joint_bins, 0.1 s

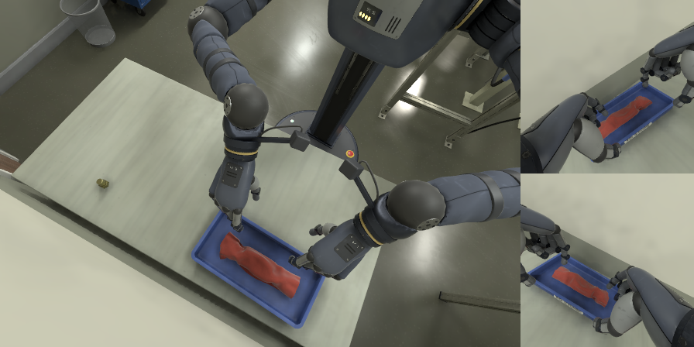R joints 69 21 -61 86 45 -71 54, 660 -16 1017, 5 26 -96, 99 12 8, 39, tips 15 10 124, 15 84 126, 7 44 74, -10 40 66, -21 39 60. L joints 89 41 -91 91 -112 48 -125, 655 118 1014, 3 -30 -95, -99 14 -8, 37, tips 15 -11 124, 15 -83 125, 6 -43 74, -10 -40 66, -21 -39 59. Torso joints 706. Camera 756 48 1536, -33 -16 -93, -54 84 5

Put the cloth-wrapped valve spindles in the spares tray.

126 133 129 138 127 124 132 105 128 128 128 128 128 128 128 128 128 128 128 128 128 128 128 128 133 128 139 121 130 136 98 128 128 128 128 128 128 128 128 128 128 128 128 128 128 128 128
